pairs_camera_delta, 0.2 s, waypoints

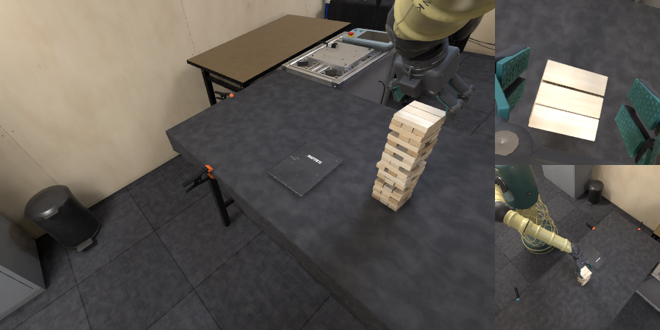R 380 -139 542, 58 31 76, 57 52 -64, 97. Camera 648, -14 -71 -69

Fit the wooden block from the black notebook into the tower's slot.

position x=-30 y=-29 z=-51 rotation rx=+0.2 ry=+0.2 rz=+0.4 grip=+14
